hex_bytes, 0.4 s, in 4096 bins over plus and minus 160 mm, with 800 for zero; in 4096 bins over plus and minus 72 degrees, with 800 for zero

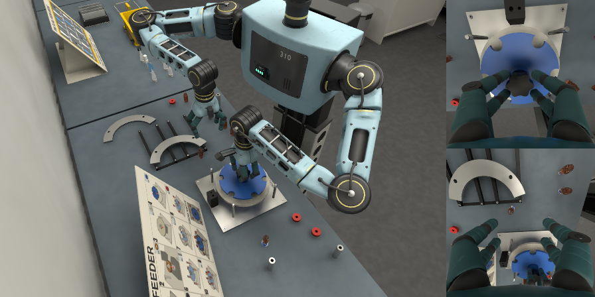R -70 750 742, -1 100 0, 91 1 41, 69, tips 18 -43 131, 19 43 131, -19 43 131, -19 -43 131. L 49 791 585, 0 100 0, -39 0 92, 33, tips 19 24 131, 19 -25 131, -19 -25 131, -19 25 131. Base. Camera 1753, -1 76 65, 100 2 0

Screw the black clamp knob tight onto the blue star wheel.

800800800800800800604800800800800800800800800800800800800800800800800800800D638007B78008008438008008457FF8007BB7FF800800800
